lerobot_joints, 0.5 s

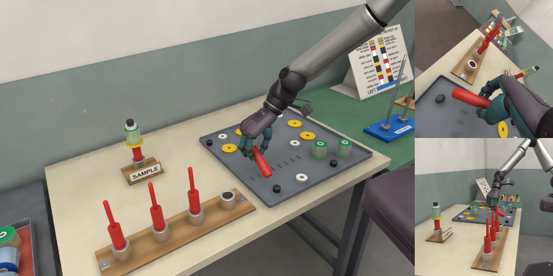R joints -7 36 32 106 33 30 -98, 391 337 97, 7 2 -100, -20 98 0, 22, tips 14 27 124, 24 64 126, 6 64 125, -10 41 58, -22 40 53. Torso joints 630. Base. Camera -308 597 628, 83 -14 -53, -21 -97 -7
{"j1.pos": -7.3, "j2.pos": 35.5, "j3.pos": 31.9, "j4.pos": 106.1, "j5.pos": 32.6, "j6.pos": 29.7, "j7.pos": -98.4, "grip.pos": 23, "thumb_x.pos": 14.1, "thumb_y.pos": 26.9, "thumb_z.pos": 124.1, "index_x.pos": 23.5, "index_y.pos": 63.6, "index_z.pos": 125.5, "middle_x.pos": 6.4, "middle_y.pos": 63.6, "middle_z.pos": 125.1, "ring_x.pos": -10.0, "ring_y.pos": 41.3, "ring_z.pos": 57.5, "little_x.pos": -21.7, "little_y.pos": 40.5, "little_z.pos": 52.6, "t1.pos": 630.0, "forward.pos": 0.0, "left.pos": 0.0, "turn_left.pos": 0.0}

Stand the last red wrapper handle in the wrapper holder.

{"j1.pos": -17.8, "j2.pos": 22.7, "j3.pos": 38.7, "j4.pos": 120.0, "j5.pos": 38.4, "j6.pos": -4.3, "j7.pos": -98.5, "grip.pos": 7, "thumb_x.pos": 18.1, "thumb_y.pos": 50.9, "thumb_z.pos": 116.1, "index_x.pos": 21.6, "index_y.pos": 50.5, "index_z.pos": 121.4, "middle_x.pos": 5.8, "middle_y.pos": 52.7, "middle_z.pos": 120.9, "ring_x.pos": -10.0, "ring_y.pos": 42.3, "ring_z.pos": 55.8, "little_x.pos": -21.6, "little_y.pos": 41.4, "little_z.pos": 50.8, "t1.pos": 630.0, "forward.pos": 0.0, "left.pos": 0.0, "turn_left.pos": 0.0}
